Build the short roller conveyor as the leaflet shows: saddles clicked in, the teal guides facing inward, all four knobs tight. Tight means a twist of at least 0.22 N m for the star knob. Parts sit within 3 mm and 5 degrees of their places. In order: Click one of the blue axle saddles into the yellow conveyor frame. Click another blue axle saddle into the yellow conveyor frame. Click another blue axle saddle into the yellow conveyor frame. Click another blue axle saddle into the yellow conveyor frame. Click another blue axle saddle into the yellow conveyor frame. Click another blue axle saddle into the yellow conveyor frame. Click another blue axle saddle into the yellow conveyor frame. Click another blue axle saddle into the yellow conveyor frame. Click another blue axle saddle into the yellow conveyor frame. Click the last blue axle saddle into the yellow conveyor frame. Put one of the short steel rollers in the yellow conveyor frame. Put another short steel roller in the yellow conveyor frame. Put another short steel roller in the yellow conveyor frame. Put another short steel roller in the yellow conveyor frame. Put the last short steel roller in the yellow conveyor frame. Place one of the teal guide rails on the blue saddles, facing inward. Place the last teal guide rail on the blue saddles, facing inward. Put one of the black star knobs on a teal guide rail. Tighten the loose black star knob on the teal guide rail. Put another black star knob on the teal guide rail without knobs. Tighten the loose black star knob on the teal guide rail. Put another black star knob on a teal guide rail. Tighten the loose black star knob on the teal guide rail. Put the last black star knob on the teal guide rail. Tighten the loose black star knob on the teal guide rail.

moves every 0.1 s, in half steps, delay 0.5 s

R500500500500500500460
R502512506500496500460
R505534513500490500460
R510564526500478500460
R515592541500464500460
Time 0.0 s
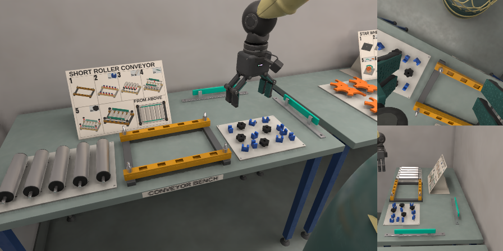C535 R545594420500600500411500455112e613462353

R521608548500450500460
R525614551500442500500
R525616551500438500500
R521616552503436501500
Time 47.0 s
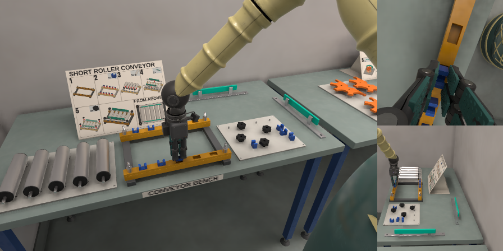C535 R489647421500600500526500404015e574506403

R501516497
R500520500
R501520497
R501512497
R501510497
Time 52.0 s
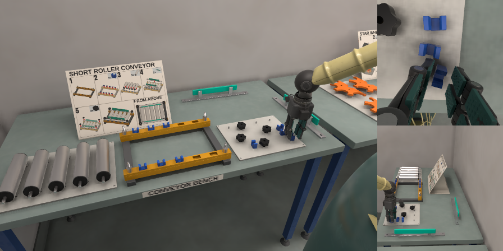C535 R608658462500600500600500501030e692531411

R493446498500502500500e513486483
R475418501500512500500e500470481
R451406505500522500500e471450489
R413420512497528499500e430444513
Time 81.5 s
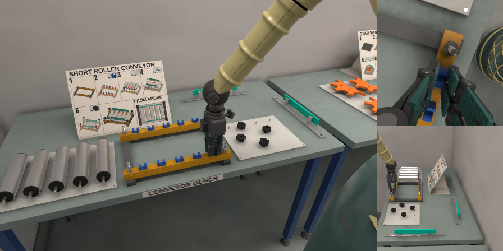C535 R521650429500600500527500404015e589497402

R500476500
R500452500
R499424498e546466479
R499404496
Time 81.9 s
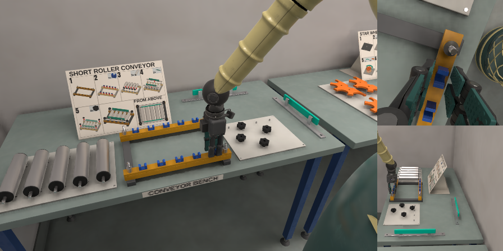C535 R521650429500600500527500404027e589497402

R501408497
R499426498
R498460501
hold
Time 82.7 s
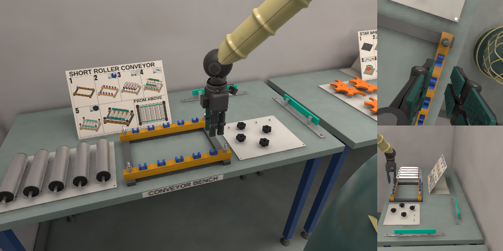C535 R521625428500600500527500404027e602486394

B503500503
B513500513
B526501527
R493506505 B538501539
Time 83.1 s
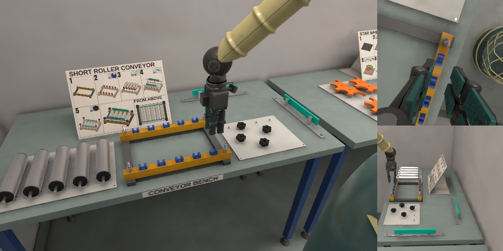C535 R521625429500600500527500404027e602486394

R491506503 B547502548
R496500499 B555503557
B559503560
B559503560
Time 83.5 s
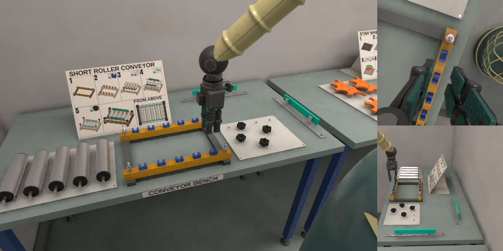C535 R512624430500600500531500405027e594486400

B555503557
B549502550
B539502539
B527501528
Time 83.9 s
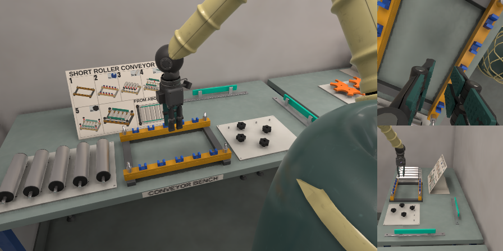C535 R474625436500600500547500411027e561486419

B513500512
R508496499
hold
hold
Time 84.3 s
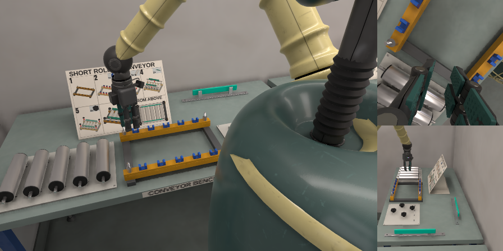C535 R440625436501600500559499420027e529486432

hold
R483518493500480500539 B500500500
R472534487500458500500
R462546488500440500500
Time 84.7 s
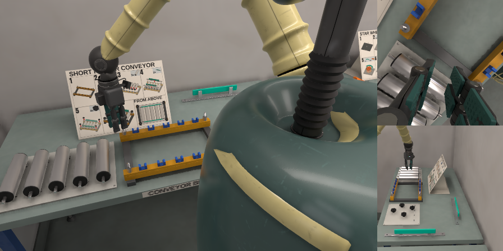C535 R436624436500600500561500421027e524486434

R460548489500428500500
R464542488500424500500
R466540487499424503500
R464544488499426503500
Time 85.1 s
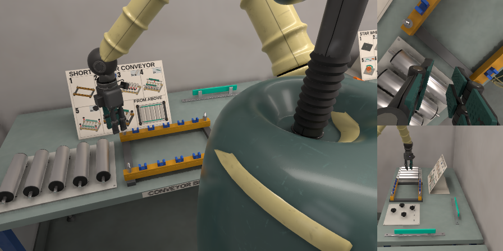C535 R433628435500600500572500431053e521489437

R464546488500428500500
R466542487500442500500
R471534489501458502500e476544521
R485520493501478502500
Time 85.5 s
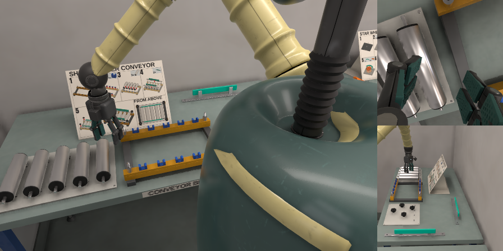C535 R425637433501600500596499473066e515498444

hold
hold
R502498499500500500500
R500500500
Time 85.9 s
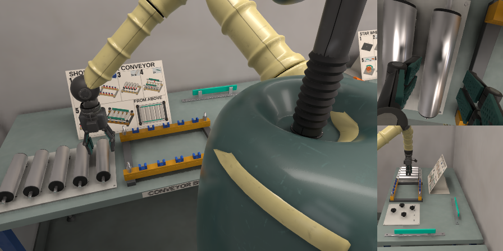C535 R417647430501600500597499524066e507513453

hold
R500502500
R503516501
R503532501
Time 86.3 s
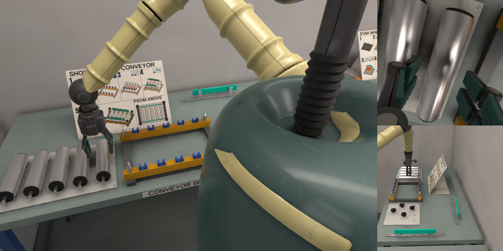C535 R417648429500600500596500527066e507514453

R503542501
R500540500
R499526498
R499516498501500502460
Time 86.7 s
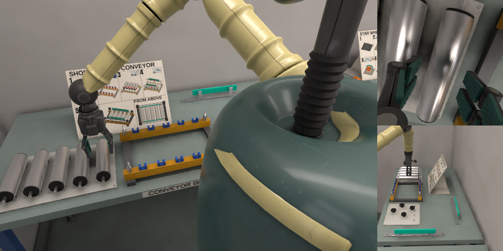C535 R417649430500600500596500527066e506515453

R500508500501500502460
R502502499500500500460
R499498498500500500490
R499494498500500500490
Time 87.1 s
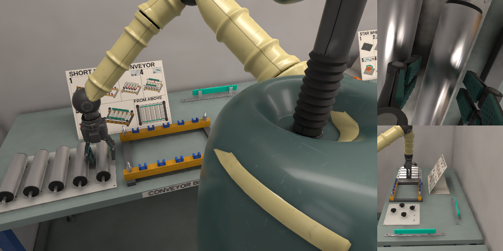C535 R417657430501600500596499527066e502519453

R500476500500500500490
R502448499
R509418501
R520398503e562452505
